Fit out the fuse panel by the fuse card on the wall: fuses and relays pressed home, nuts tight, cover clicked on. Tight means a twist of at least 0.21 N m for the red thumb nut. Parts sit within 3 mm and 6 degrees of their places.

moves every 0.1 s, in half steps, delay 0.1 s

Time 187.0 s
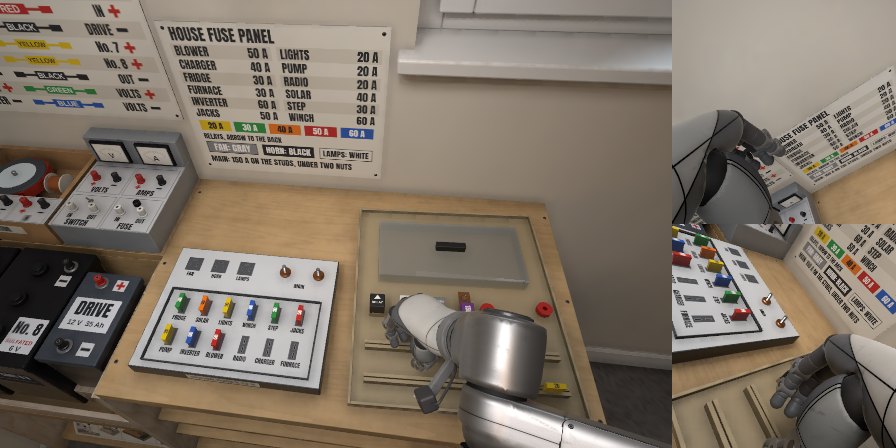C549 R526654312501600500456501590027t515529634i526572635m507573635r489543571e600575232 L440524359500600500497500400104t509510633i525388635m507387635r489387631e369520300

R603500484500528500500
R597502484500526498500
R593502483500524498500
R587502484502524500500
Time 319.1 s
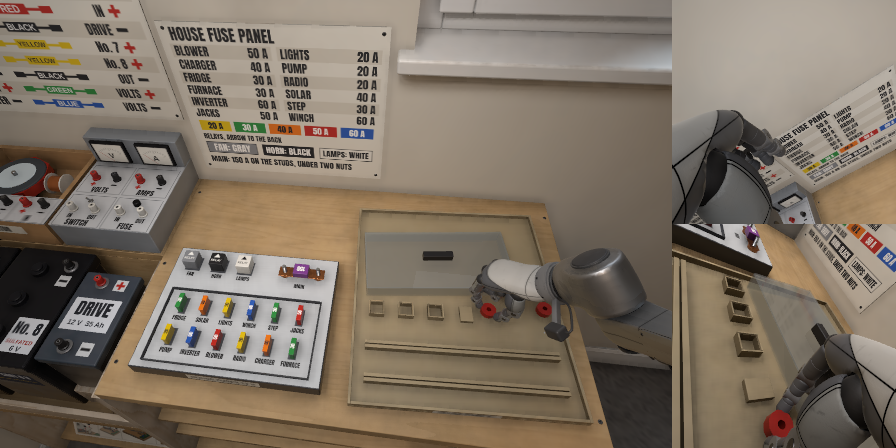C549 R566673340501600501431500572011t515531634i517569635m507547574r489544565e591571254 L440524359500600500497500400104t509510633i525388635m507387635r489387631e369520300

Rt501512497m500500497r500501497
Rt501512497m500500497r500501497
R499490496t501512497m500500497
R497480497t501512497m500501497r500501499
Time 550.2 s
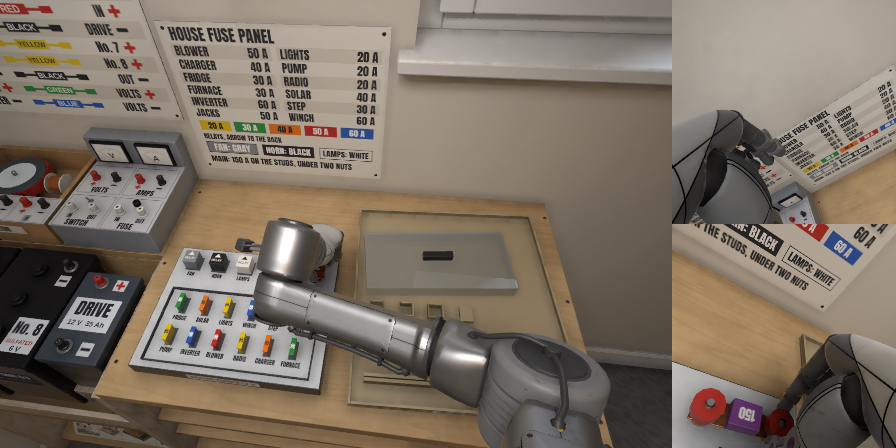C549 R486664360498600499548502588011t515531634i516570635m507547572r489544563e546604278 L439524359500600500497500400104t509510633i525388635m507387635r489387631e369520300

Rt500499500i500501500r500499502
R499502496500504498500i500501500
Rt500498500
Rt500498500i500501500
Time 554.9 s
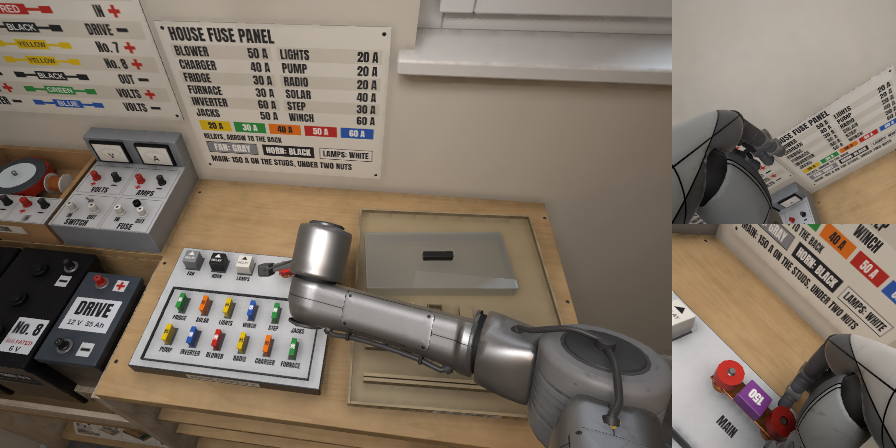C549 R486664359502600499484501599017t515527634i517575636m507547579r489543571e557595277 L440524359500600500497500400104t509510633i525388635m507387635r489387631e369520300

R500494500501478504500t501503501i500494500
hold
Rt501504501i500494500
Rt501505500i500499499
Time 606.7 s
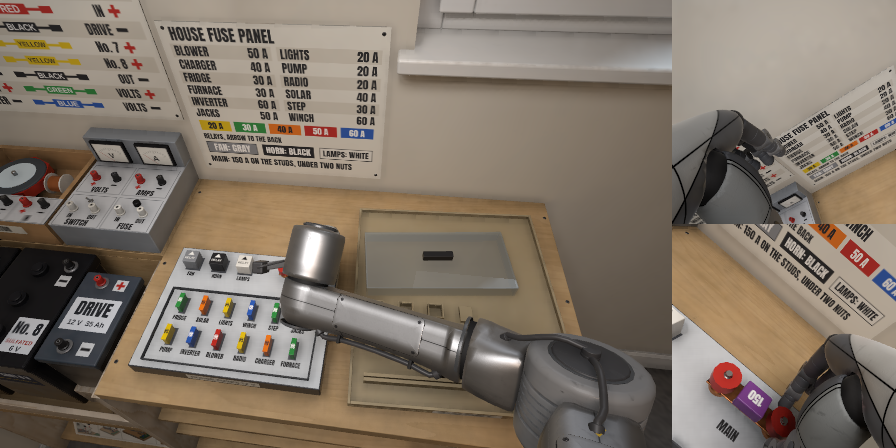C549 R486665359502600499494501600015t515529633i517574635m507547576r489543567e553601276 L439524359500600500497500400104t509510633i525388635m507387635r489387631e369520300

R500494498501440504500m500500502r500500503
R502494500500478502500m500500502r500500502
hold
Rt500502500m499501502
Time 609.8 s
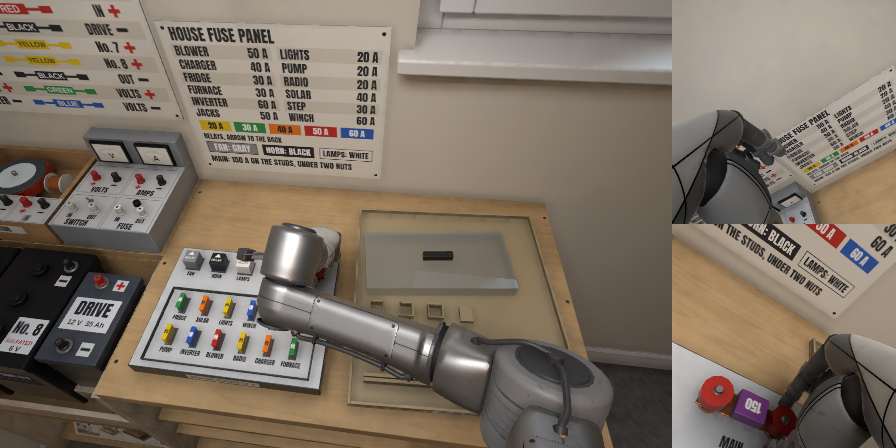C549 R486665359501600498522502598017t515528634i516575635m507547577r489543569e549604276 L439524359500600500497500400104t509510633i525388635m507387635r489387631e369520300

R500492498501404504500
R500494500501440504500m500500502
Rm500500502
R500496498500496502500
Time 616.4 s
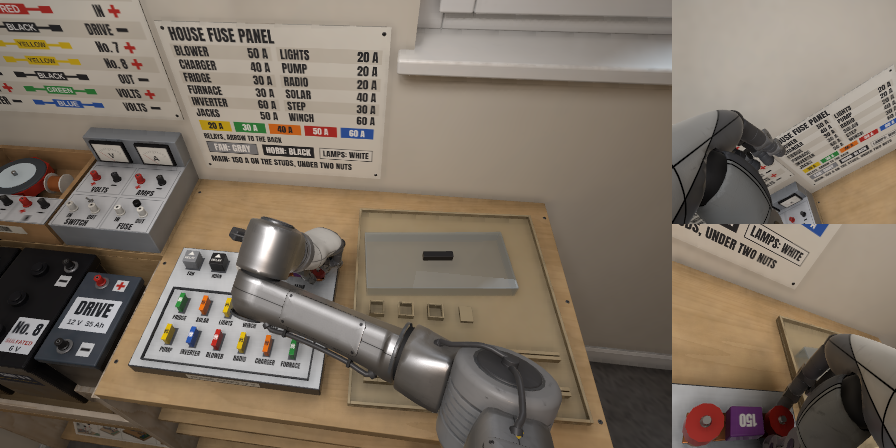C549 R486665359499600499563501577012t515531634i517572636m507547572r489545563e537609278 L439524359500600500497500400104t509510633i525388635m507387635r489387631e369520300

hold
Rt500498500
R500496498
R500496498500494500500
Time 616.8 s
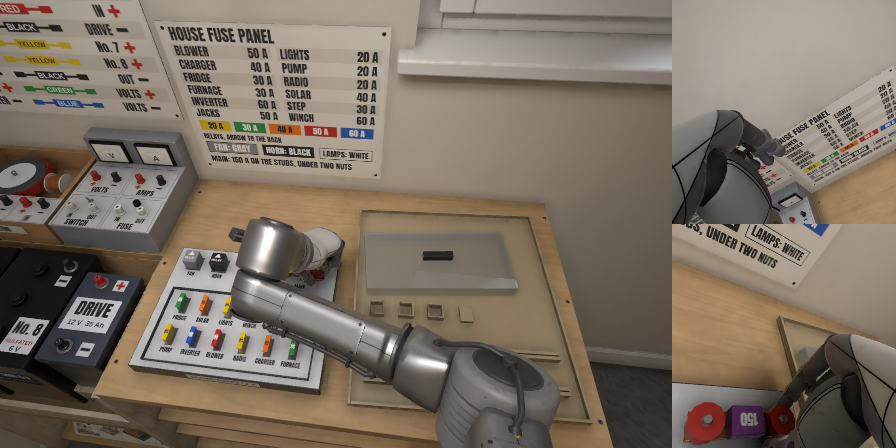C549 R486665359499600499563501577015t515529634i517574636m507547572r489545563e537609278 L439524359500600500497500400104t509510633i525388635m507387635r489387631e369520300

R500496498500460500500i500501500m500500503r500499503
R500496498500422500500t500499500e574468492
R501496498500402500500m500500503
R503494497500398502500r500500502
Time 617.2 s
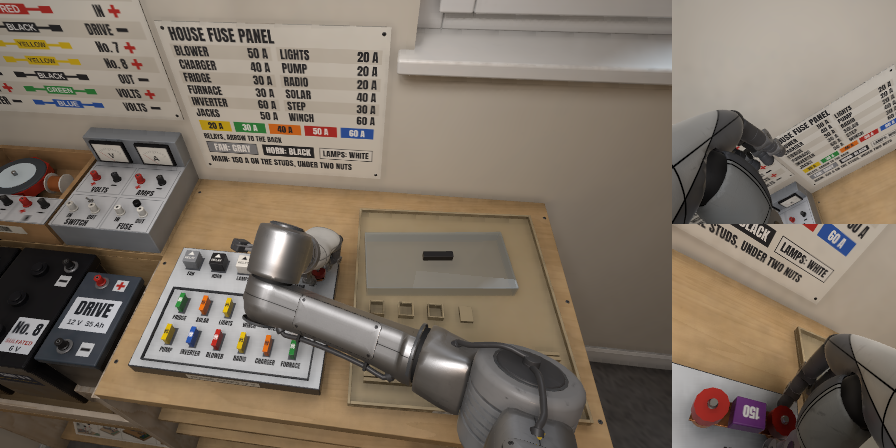C549 R486665359500600499539501592016t515529633i517575636m507547575r489544566e544606277 L439524359500600500497500400104t509510633i525388635m507387635r489387631e369520300

R503494497500398502500i499500500m499500503r500500503e572438500
R502492500501404504500t500500501i499497500m499500505r500500505
R502494500501440504500t500503501i499494500
R502494500501478504500i500493500
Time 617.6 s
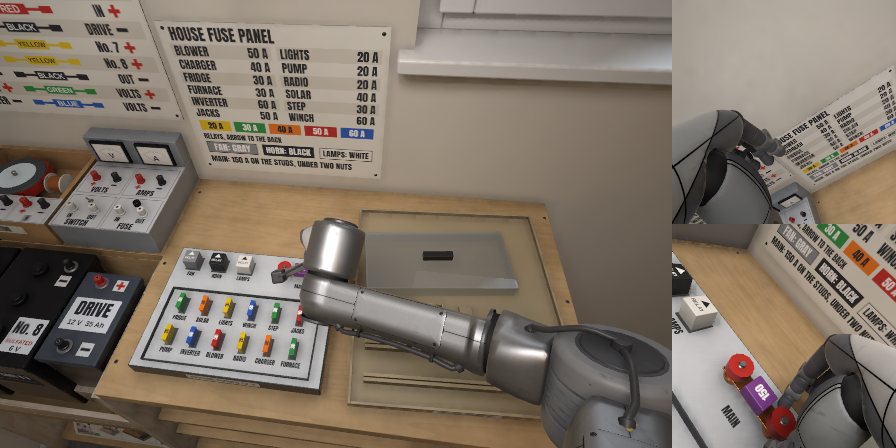C549 R486665358502600499468501595017t515528634i517575636m507547578r489543569e559594276 L439524359500600500497500400104t509510633i525388635m507387635r489387631e369520300

R500496498499496502500t501505500i500498499
Rt501505500
Rt500504499i500492498
Rt501509497i502485497m500500497r500500498
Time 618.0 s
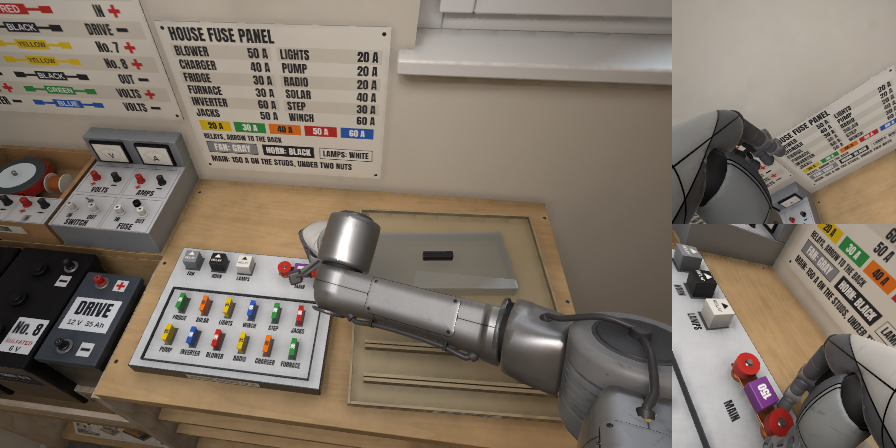C549 R486664359501600499459501591012t515531635i516572636m507547581r489544571e561592277 L439524359500600500497500400104t509510633i525388635m507387635r489387631e369520300

Rt501515495i503478494r500500497
R499498496500506500500t501516495i503478494m500500496r500500497
R499500496500540500500t501516495m500500497r500500497
R499500496500578500500t501516495m500500497r500500497
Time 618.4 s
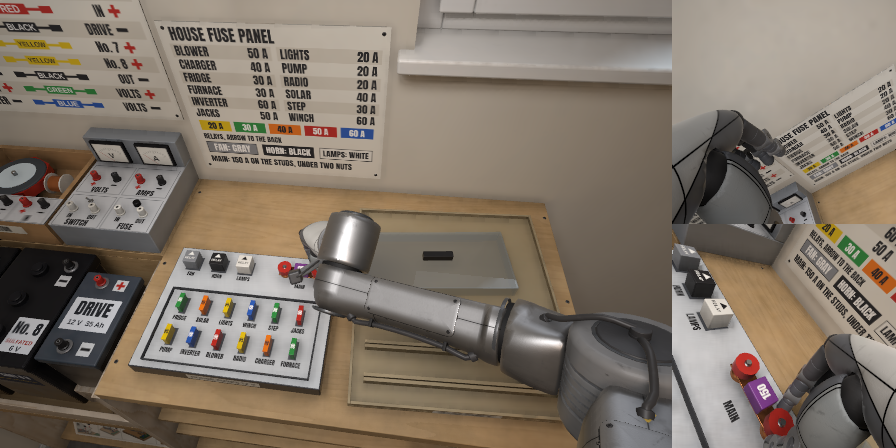C549 R486664359500600499460501592010t515532634i516570636m507547577r489544569e561592277 L439524359500600500497500400104t509510633i525388635m507387635r489387631e369520300

R499502494500598498500t501516495m500500497r500500497e434562500
R499502494500604498500t501516495m500500497r500501497
R497502497500604498500t501516495m500500497r500501497
R497504495500596498500t501512497i503485496r500500498e399536517
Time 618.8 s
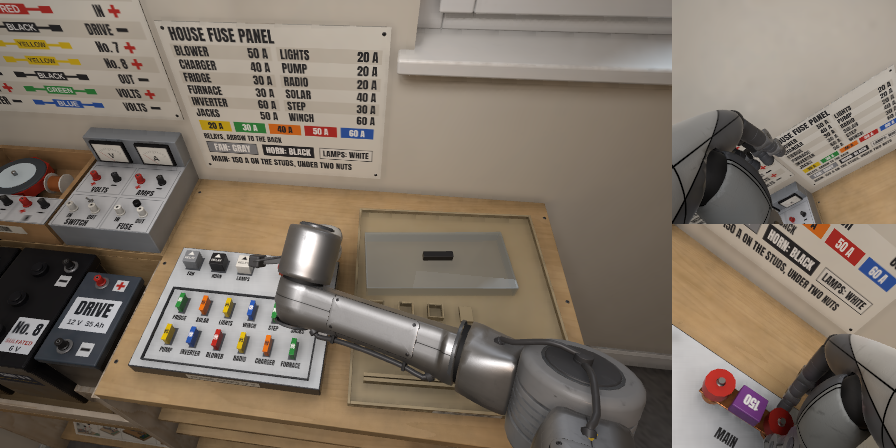C549 R486664359499600499523502597010t516532634i516570636m507547574r489544565e550604276 L439524359500600500497500400104t509510633i525388635m507387635r489387631e369520300

R498502492499560496500t500505499i501495499m500500501r500499501
R498502492499524496500t500501500i500501500r500499502
Rt500499500
Ri499500500
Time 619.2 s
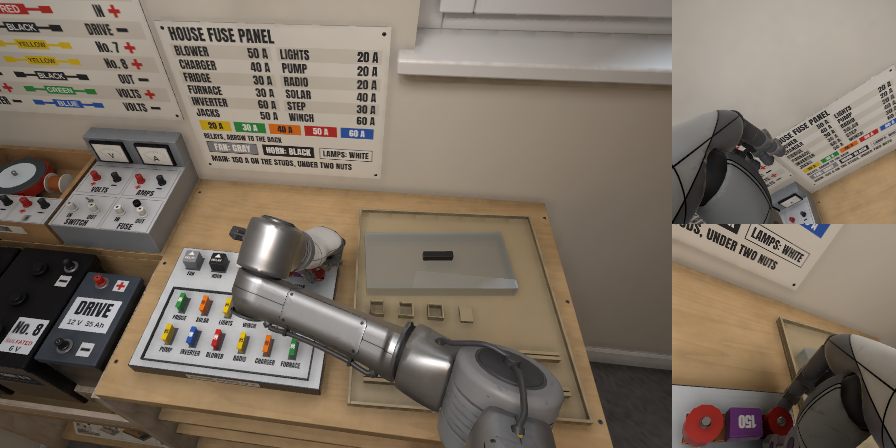C549 R486665359499600499563501577011t516532634i517571636m507547573r489543565e537609278 L439524359500600500497500400104t509510633i525388635m507387635r489387631e369520300

Rt500498500i499500500
Rt500497500i500502499
Rt499495500i500504499m500500502r500500502
R500498498t499497500i500504499m500499503r500500504
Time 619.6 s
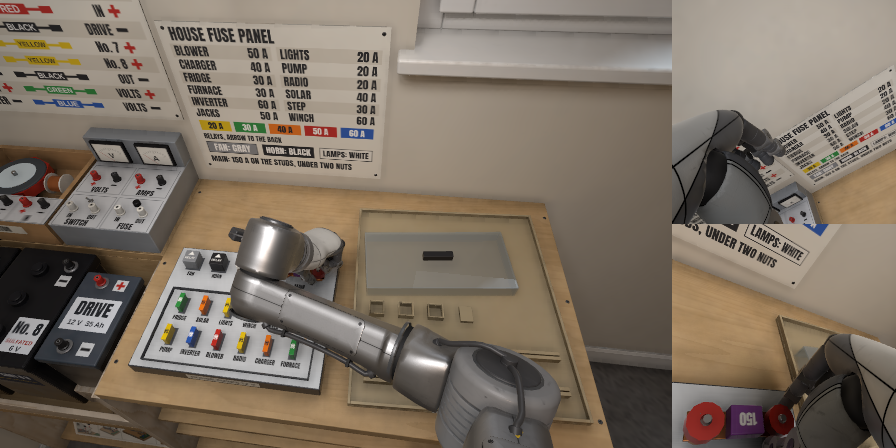C549 R486665359499600499564501577014t515530634i516573636m507547574r489543565e536609278 L439524359500600500497500400104t509510633i525388635m507387635r489387631e369520300

Ri500501499m500499504r500500504
R500498500502492500500i500499500m500499503r500500504
R500498500500458500500m500500502
R502496500500422500500m500501502e574472492
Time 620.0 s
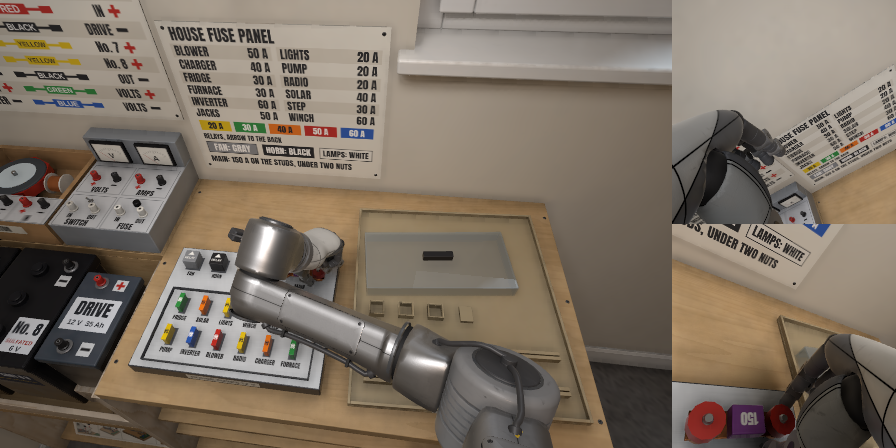C549 R486665359500600499562501578018t515527634i516576635m507546578r489543570e537609278 L439524359500600500497500400104t509510633i525388635m507387635r489387631e369520300

R503496497500404502500i500499500
R503496497500398502500m500501502e585448493
R501494498500398502500
R501492498501404504500
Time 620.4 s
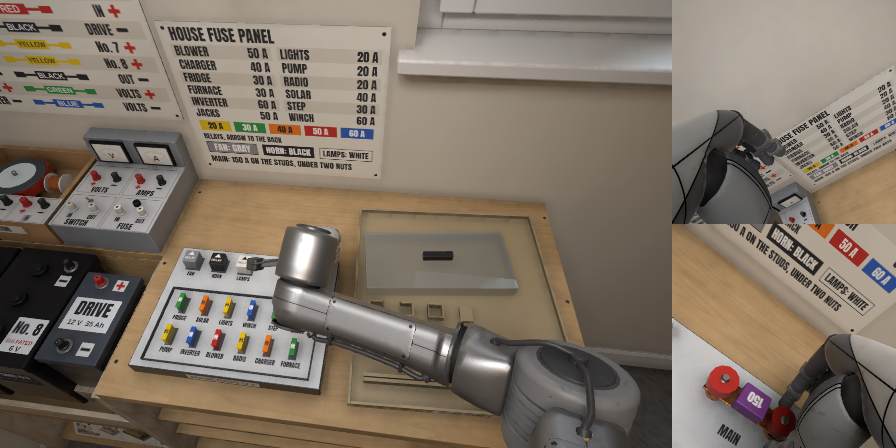C549 R486665359501600499503501600018t515527634i516576636m507547579r489543571e553601276 L439524359500600500497500400104t509510633i525388635m507387635r489387631e369520300

R501494498499440504500
hold
R500496498500496502500
R500496498
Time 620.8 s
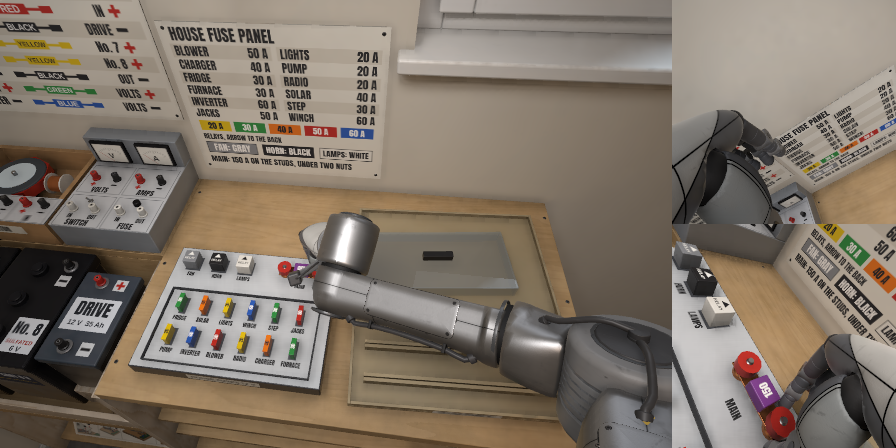C549 R486665358501600499459501591018t515527634i516576636m507547580r489543571e561592277 L439524359500600500497500400104t509510633i525388635m507387635r489387631e369520300

Rt500501500i500498500
Rt500503500i500495499m500500499
R498498500t500500501i500498500m499500500
Rt500503500i500496500
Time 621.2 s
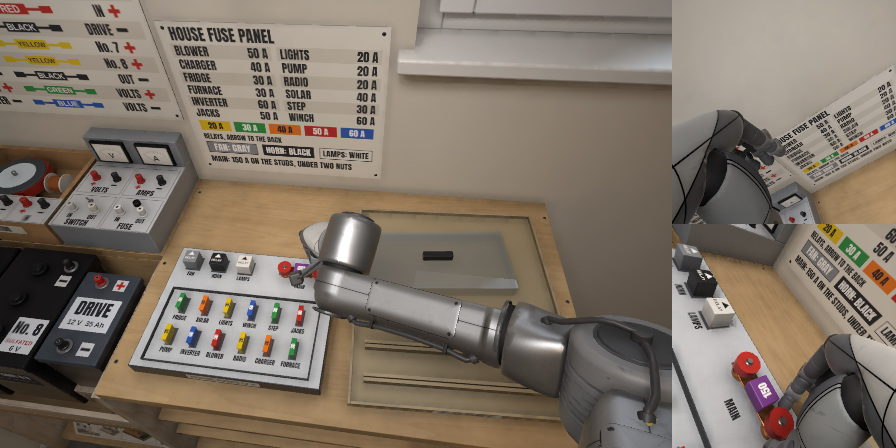C549 R486665359500600499459501591015t515529634i516573635m507547580r489543571e561592276 L439524359500600500497500400104t509510633i525388635m507387635r489387631e369520300

Rt501504500i500501500m500500501
Rt501505500
Rt500501500i500498500
Rt501512497i502485497m500500498r500500499
Rt502524491i504474491m500500496r500500497
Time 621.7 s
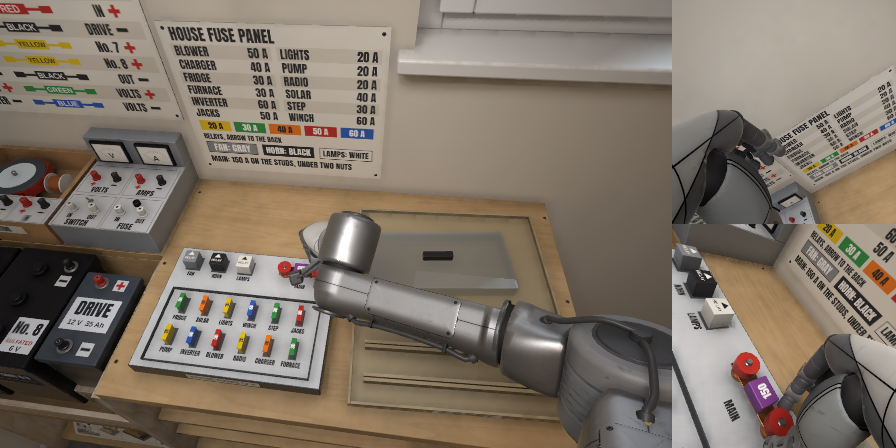C549 R486664359500600499459501591013t515531635i516572636m507547580r489543571e561592276 L439524359500600500497500400104t509510633i525388635m507387635r489387631e369520300

Rt502525491i504475491
R497498497500502500500t502524492m500500497r500500497
R497496497500512500500t502524492m500500497r500500497
R497498497500522500500t503525491i503476491m500500497r500500497
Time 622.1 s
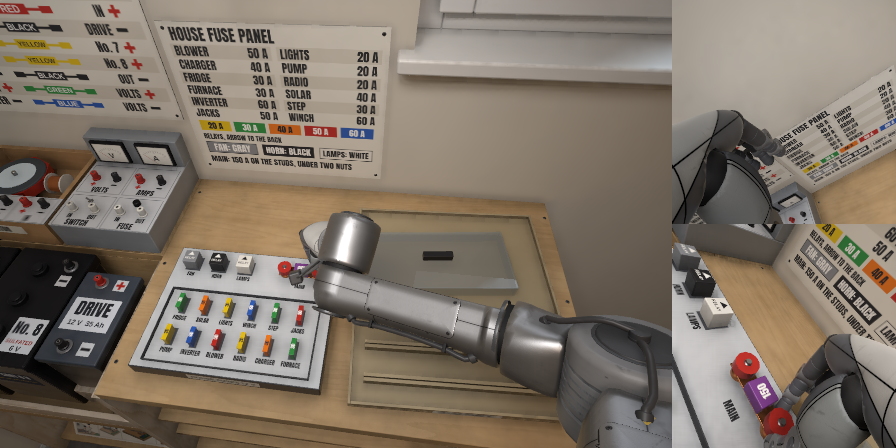C549 R486665359500600499460501592009t516532634i518569635m507547576r489543568e561593276 L439524359500600500497500400104t509510633i525388635m507387635r489387631e369520300

R497498497500528500500t503528489i503473489m500500497r500501497
R497498497500530500500t503531487i504470487m500500497r500501497e482518501
R498498499500530500500t504532487i506468487m500500497r500501497
R498498499500530498500t504532487m500500497r500501497
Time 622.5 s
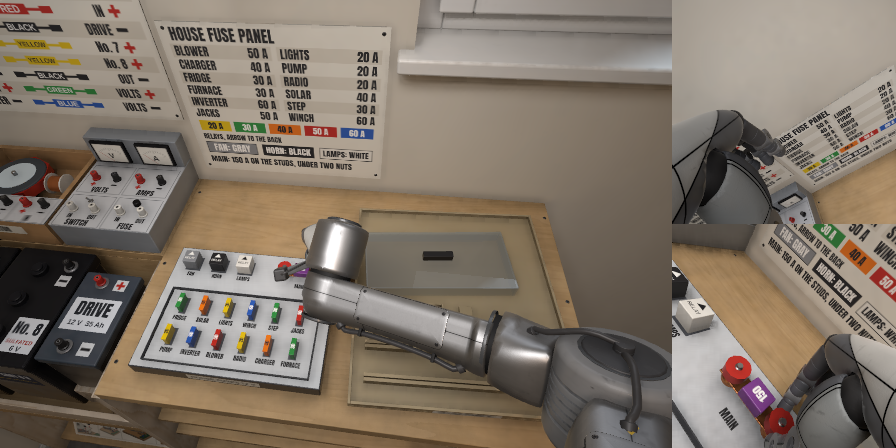C549 R486665359500600499479501598009t516533634i516569635m507547572r489544564e559597275 L439524359500600500497500400104t509510633i525388635m507387635r489387631e369520300

R497498497500530498500t503532487m500500497
R497498497500530500500t504532486m500501497r500501498
R497498497500530500500t503532487i505468486r500501499
R497498497500530500500t504532487m500501499r500501499
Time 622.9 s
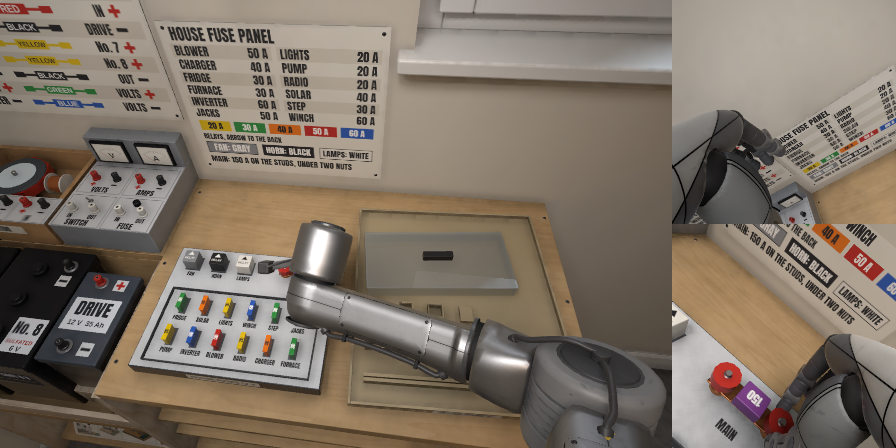C549 R486665359499600499501501600009t516533634i517569635m507548568r489546561e555601275 L439524359500600500497500400104t509510633i525388635m507387635r489387631e369520300

R497498497501530498500t503532487
R497498497500530498500t504532487
R498498499500530498500t504532487e469508510
R498498499500530500500t504532487
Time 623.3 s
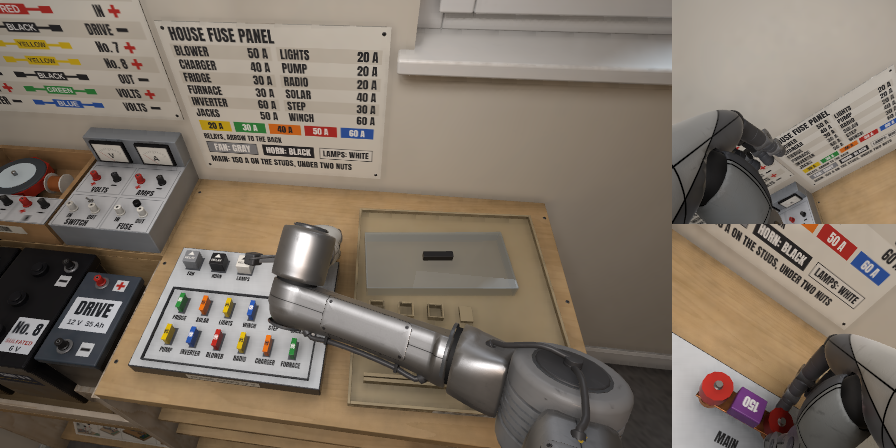C549 R486665359499600499522501597009t516533634i518569635m507548568r489546560e550604275 L439524359500600500497500400104t509510633i525388635m507387635r489387631e369520300

R497498497500530500500t504532487
R497498497500530500500t504532487
R498498499500530498500t504532487
R498498499500530498500t504532487
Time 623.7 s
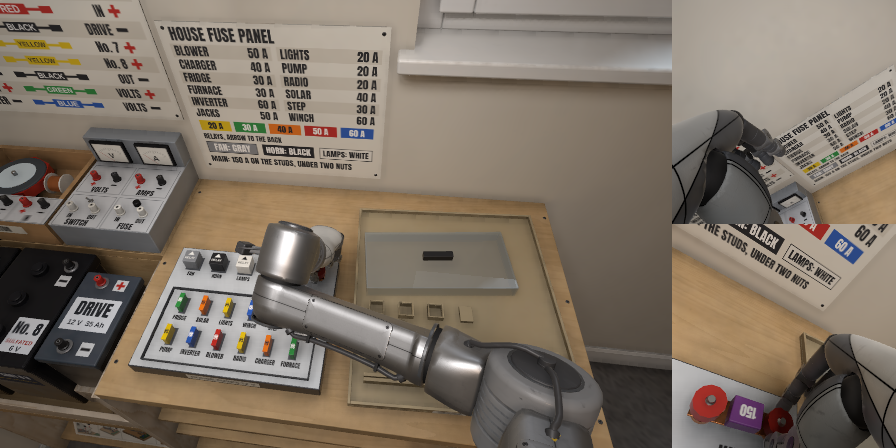C549 R486665359499600499543501590010t516533634i518569635m507548568r489546560e545607276 L439524359500600500497500400104t509510633i525388635m507387635r489387631e369520300

R497498497500530500500t504532487
R497500497500528500500t504532487
R497500497500518498500t504532487
Rt504532487
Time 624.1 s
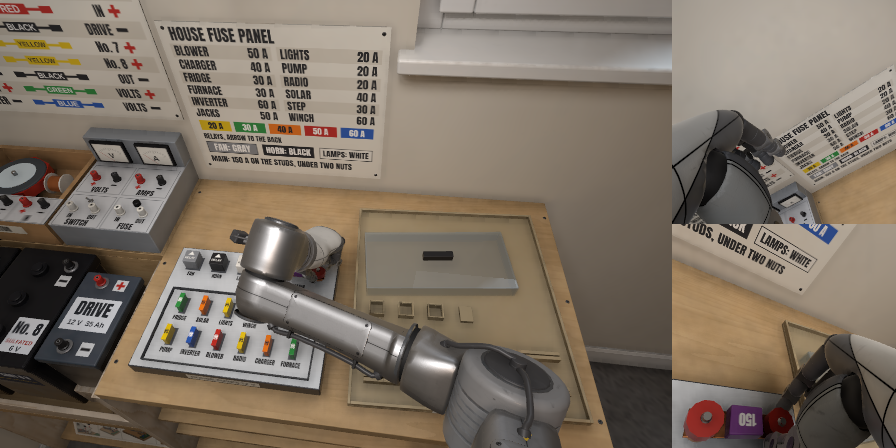C549 R486665359499600499560501580010t516533634i518569635m507548568r489546560e538609277 L439524359500600500497500400104t509510633i525388635m507387635r489387631e369520300

Rt504532487
Rt504532487
Rt503525491i503475490
Rt501509498i501491498
Rt500499500i500501500
hold
Rt500499500
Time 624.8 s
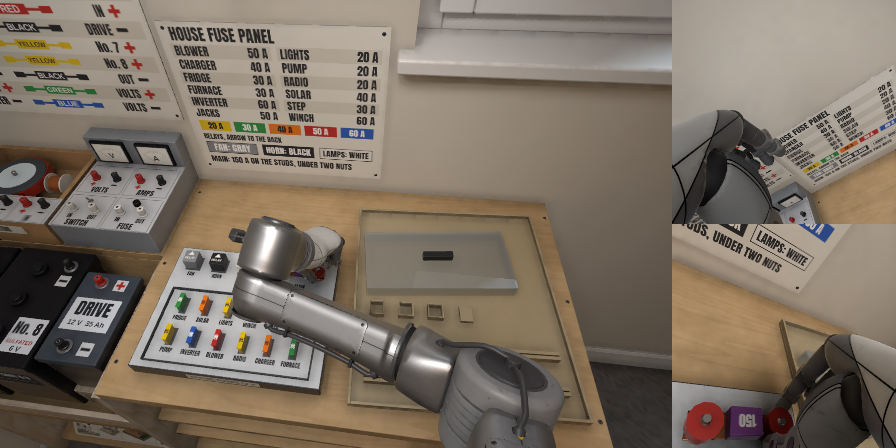C549 R486665359500600499560501580011t515532634i518571636m507548568r489546560e537609277 L439524359500600500497500400104t509510633i525388635m507387635r489387631e369520300

Ri500500499
Rt499497500i500502500
Rt499494500i500504500m500499504r500499503
Rt499496500i499504500m500498507r500498506
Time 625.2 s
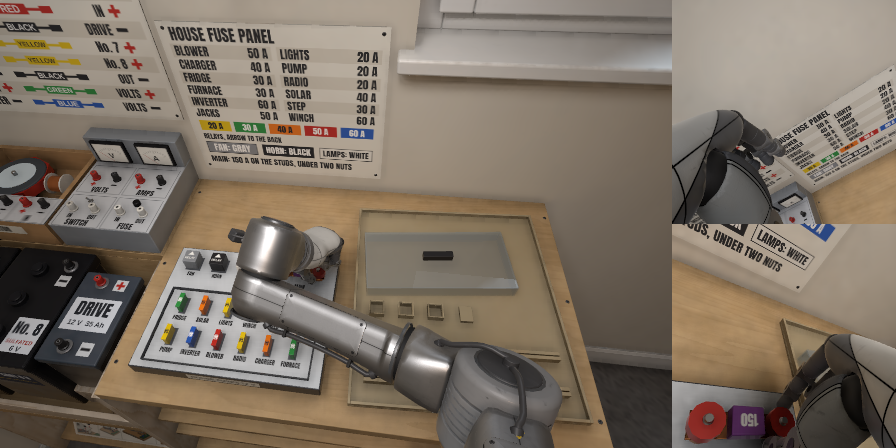C549 R486665359500600499561501579015t515530634i518573636m507548568r489546560e537609277 L439524359500600500497500400104t509510633i525388635m507387635r489387631e369520300

Ri499502500m500498508r500498508
R501496498500496500500i499499500m500500507r500498507
R501496498500474500500i499498500m500501505r500499505e527484501
R500498498500450500500
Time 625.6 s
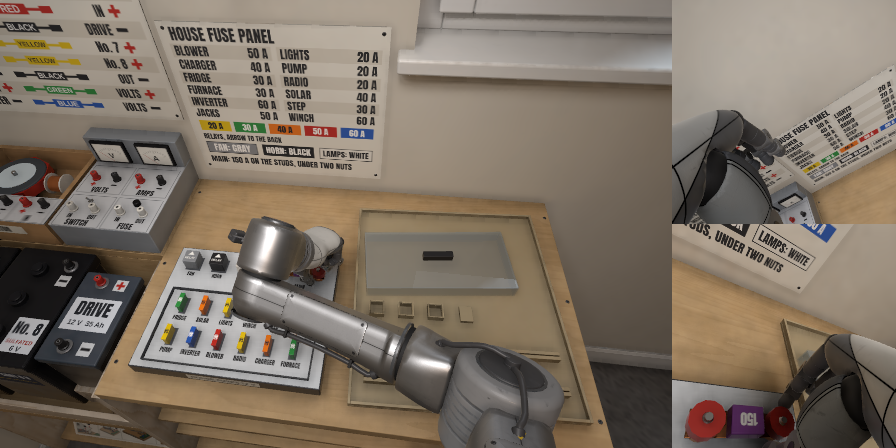C549 R486665359500600499558501581019t515526634i517576636m507546577r489543569e537609277 L439524359500600500497500400104t509510633i525388635m507387635r489387631e369520300

R502498500500436502500m499500502
R502496500500434502500r500500501
R502496500500434502500e555466496
R500496498500438502500
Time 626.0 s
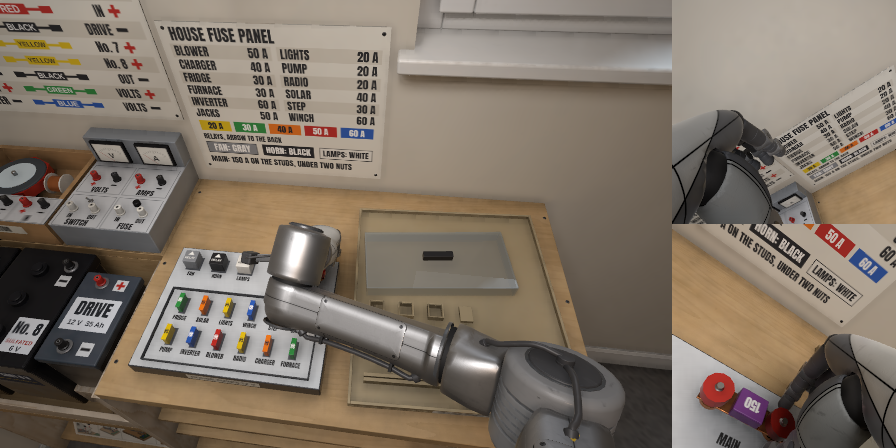C549 R486665359501600499517501599018t515526634i516575636m506547580r489543571e548605276 L439524359500600500497500400104t509510633i525388635m507387635r489387631e369520300

R500496498500460502500
R500496498
hold
hold
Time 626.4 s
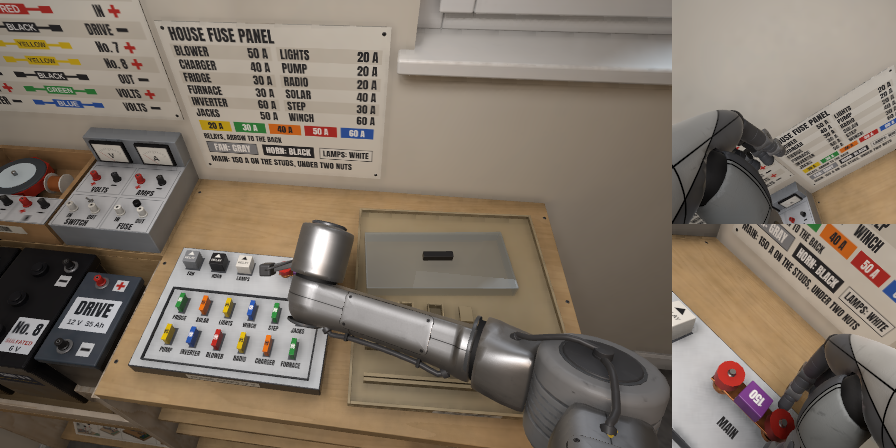C549 R486665359501600499493501600018t515526634i516575636m506547580r489543571e555600275 L439524359500600500497500400104t509510633i525388635m507387635r489387631e369520300

Rt500502500i500499500
Rt500504499i500496499
R502498500t500501500i500498500
Rt501503500i500496500
Rt501503500i500496500
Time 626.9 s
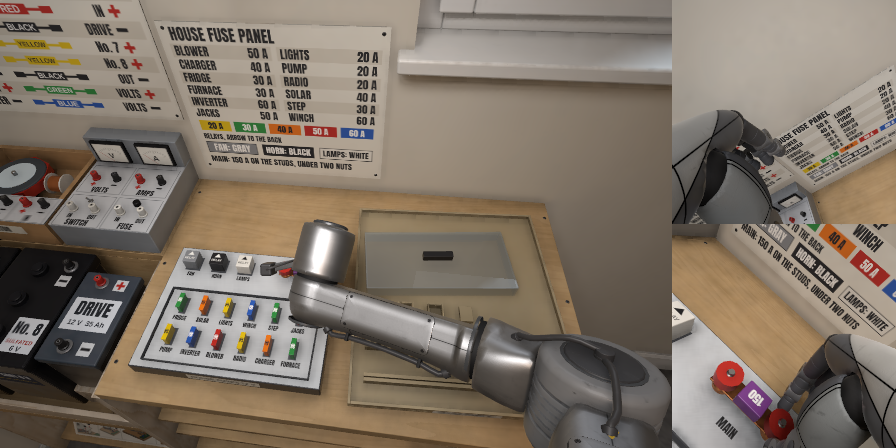C549 R486665359500600499493501600015t515528634i517573635m506547580r489543571e555600275 L439524359500600500497500400104t509510633i525388635m507387635r489387631e369520300

Rt501504500i500495500
Rt500504499i500495499
Rt501517495i502483494m500500498r500501498
Rt503529489i505472488m501500496r500500497
Rt503532487i505468486r500500497
Rt503532487m500500497r500500497
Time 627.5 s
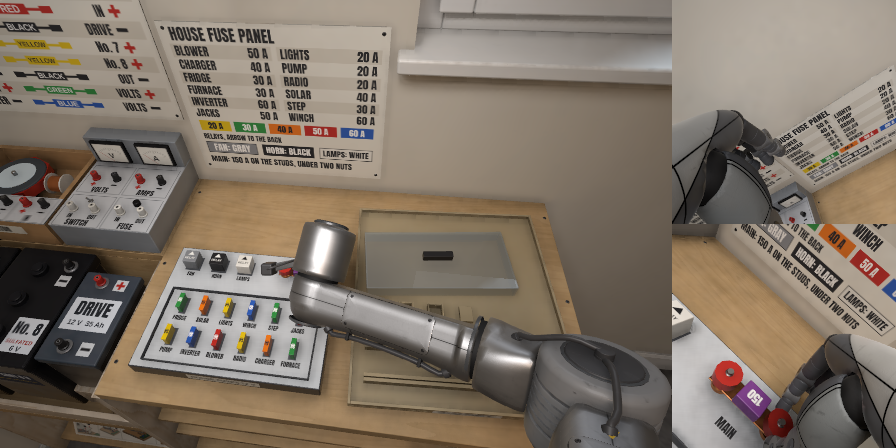C549 R486665359500600499493501600010t515531634i520568635m507547577r489544569e556600275 L439524359500600500497500400104t509510633i525388635m507387635r489387631e369520300

Rt503531488i501470487m500500497r500500497
R495496497500506500500t504531488m500500497r500500497
R498496499500512500500t504531488m500500497r500501497
R500496498500516500500t504531487m500500497r500501497
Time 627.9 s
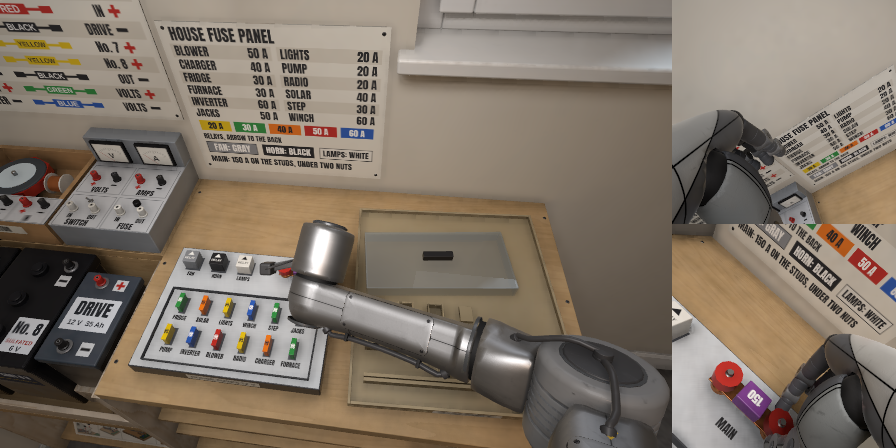C549 R486665359500600499496501600010t516532634i518569635m507547573r489544565e555600275 L439524359500600500497500400104t509510633i525388635m507387635r489387631e369520300

R500498498500516500500t504532487m500500497r500501497
R501498498500516500500t504531488m500500497r500501497
R501498498502516500500t504531488m500501498
R501498498500516498500t504531488m500501498r500501498
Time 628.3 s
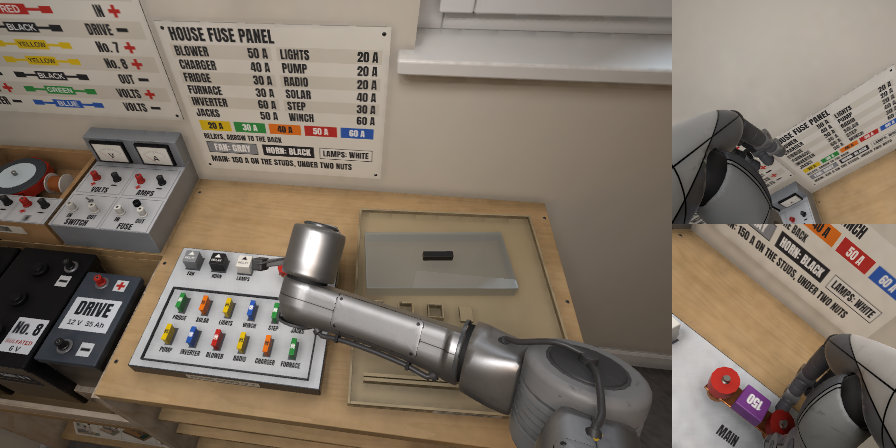C549 R486665359499600499507501600009t516532634i518568635m507547569r489545562e553602275 L439524359500600500497500400104t509510633i525388635m507387635r489387631e369520300

R503498497500516498500t504531488m500501499r500501499
R503498497500514500500t504531488m500501499
R503498497500510500500t504531488
R503498497500506498500t504531488
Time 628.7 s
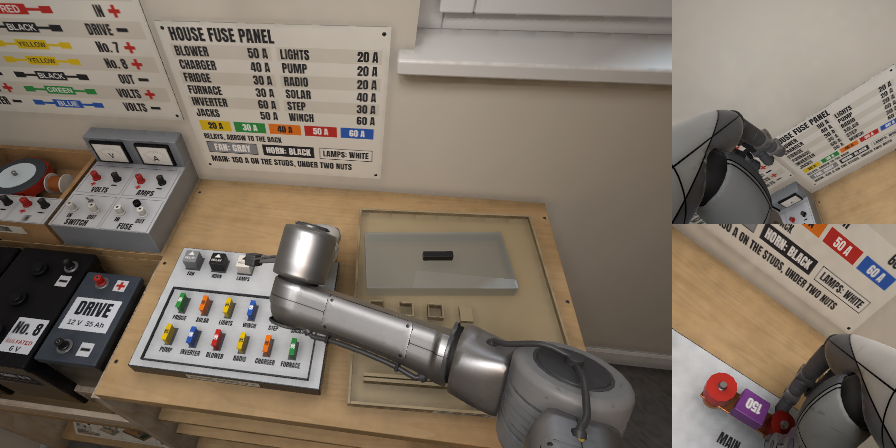C549 R485665360499600499517501599009t516533634i518568635m507548568r489546560e550604275 L439524359500600500497500400104t509510633i525388635m507387635r489387631e369520300

R503498497500506498500t504531488e494496508
R503498497500506500500t504531488
R505498497500506500500t504530488
R505498497500508500500t504530488
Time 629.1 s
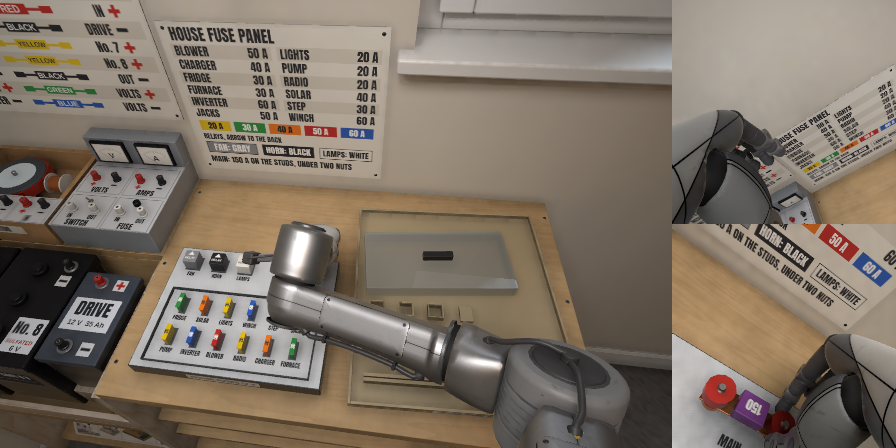C549 R485665360499600499520501598009t516533634i518568635m507549568r489546560e550604276 L439524359500600500497500400104t509510633i525388635m507387635r489387631e369520300

R505498497500508498500t504530488
R505498497500506498500t504530488
R503498497500506500500t505530488
R505498497500508500500t505531488
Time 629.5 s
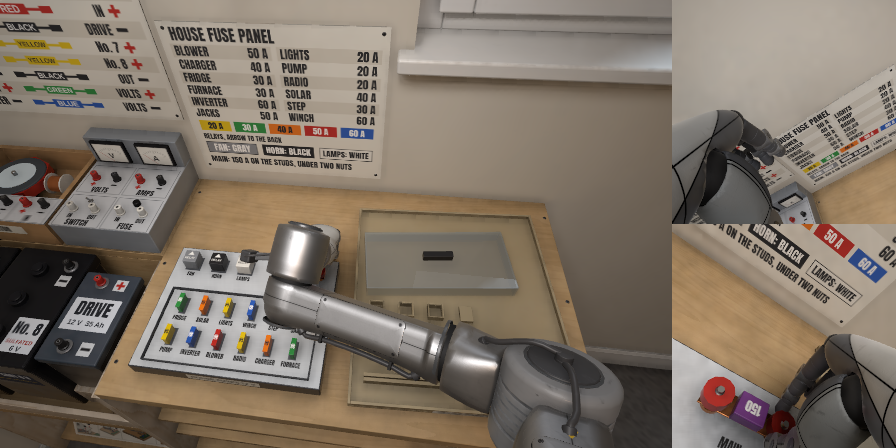C549 R485665360500600499524501597009t516533634i518568635m507549568r489546560e549604276 L439524359500600500497500400104t509510633i525388635m507387635r489387631e369520300

Rt505531488
R505498497500506498500t505531488
R505498495500508498500t505531487
R505498495500508500500t505531487
